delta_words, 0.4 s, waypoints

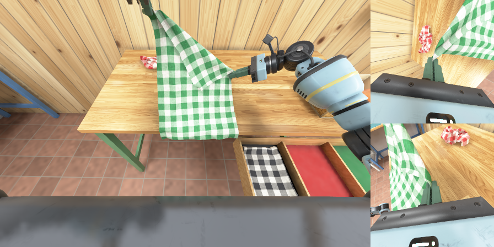R 201 314 472, -82 50 27, 32 0 95, 2. L -105 99 466, -1 79 61, 0 61 -79, 2. Base. Head 0 55. Camera 1246, 0 82 57, 100 0 0

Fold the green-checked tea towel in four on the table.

R right 0 tipaway 0 close 1 L near 1 close 2 B572501501
